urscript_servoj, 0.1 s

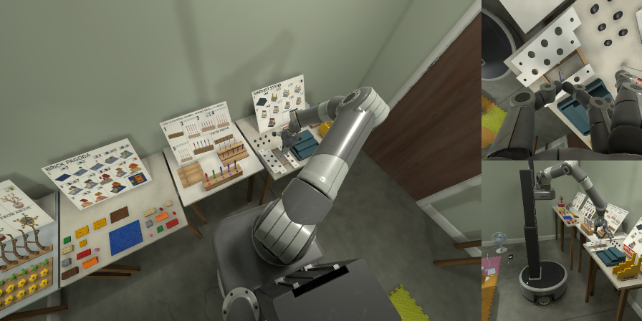R joints 61 70 32 89 -62 37 18, 546 -348 897, 10 2 -99, 86 -50 8, 0, tips 0 -11 176, 30 104 173, 0 10 178, -30 100 174. Torso joints 981. Base. Head -20 58. Camera 5 133 1836, 50 -18 -85, -34 -94 0
servoj([1.0653, 1.2186, 0.5594, 1.5592, -1.0756, 0.6465, 0.3070])
rq_move(255)
set_thumb([0.000, -0.011, 0.176])
set_index([0.030, 0.104, 0.173])
set_middle([0.000, 0.010, 0.178])
set_ring([-0.030, 0.100, 0.174])
set_torso([0.981])
set_base([0.000, 0.000, 0.0000])
set_head([-0.3474, 1.0129])

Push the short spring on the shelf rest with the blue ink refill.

servoj([1.0605, 1.2257, 0.5622, 1.5412, -1.0719, 0.6572, 0.2967])
set_thumb([0.000, -0.006, 0.174])
set_index([0.030, 0.104, 0.172])
set_middle([0.000, 0.002, 0.175])
set_base([0.000, 0.000, -0.0002])
